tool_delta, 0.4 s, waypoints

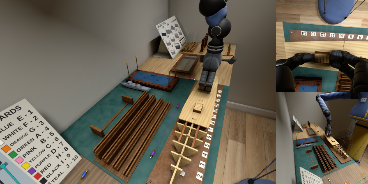R 292 418 561, -1 100 0, -52 -1 -85, 46, tips 0 -35 158, 15 33 160, -15 34 160. Base. Camera 509, -7 59 80, 99 12 0

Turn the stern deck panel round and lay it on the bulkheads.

R499500486501501500502t500499500i500504502m500501500 B500500500
